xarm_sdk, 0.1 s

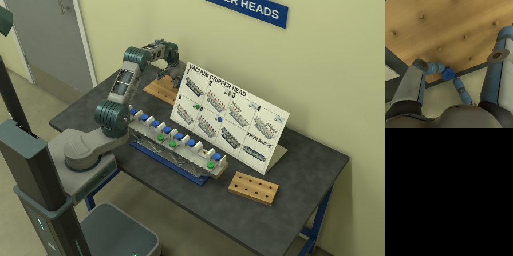R 775 36 32, 28 0 -96, 90 35 26, 36, tips 0 -26 157, 124 0 138, 0 29 158, -124 0 139. Base. Camera -649 -1170 1579, 55 44 -71, 60 -80 -3
arm.set_servo_cartesian([775.1, 36.2, 32.2, 164.8, 5.8, 109.9])
arm.set_gripper_position(191)
arm.move_thumb(0.0, -26.5, 157.0)
arm.move_index(123.7, 0.0, 138.4)
arm.move_middle(0.0, 28.6, 157.7)
arm.move_ring(-123.6, 0.0, 138.6)
base.move(0.0, 0.0, 0.0)

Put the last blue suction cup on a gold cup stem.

arm.set_servo_cartesian([774.5, 35.7, 30.2, 164.9, 5.8, 109.9])
arm.set_gripper_position(150)
arm.move_thumb(0.0, -23.0, 158.0)
arm.move_index(123.8, 0.0, 138.3)
arm.move_middle(0.0, 22.6, 157.7)
arm.move_ring(-123.9, 0.0, 138.2)
base.move(0.1, 0.0, 0.0)
